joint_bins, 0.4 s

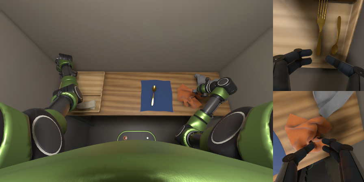R joints 42 1 104 33 -108 70, 422 -459 126, 14 -21 -97, -28 -95 17, 18, tips 0 -19 145, 12 17 147, -12 17 147. L joints 26 34 46 -39 -64 -107, 600 543 68, 0 0 -100, 5 100 0, 30, tips 0 24 129, 12 -23 131, -12 -23 130. Torso joints 794. Base. Head 0 66. Camera 94 0 916, 41 0 -91, 0 -100 0

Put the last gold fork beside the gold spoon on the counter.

128 128 127 128 129 127 37 128 128 128 128 128 128 128 128 128 128 128 126 128 129 129 60 128 128 128 128 128 128 128 128 128 112 128 128 128 128 128
